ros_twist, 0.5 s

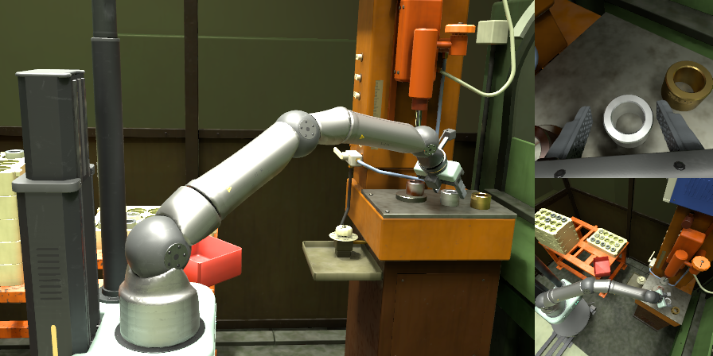R 765 452 268, 57 47 -68, 63 -77 0, 66. Camera 154 -938 642, 8 97 -24, 100 -8 2

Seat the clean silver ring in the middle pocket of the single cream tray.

twist: {linear: {x: 0.000, y: 0.000, z: -0.001}, angular: {x: 0.00, y: 0.00, z: 0.00}}
gripper: {position: 0.026}
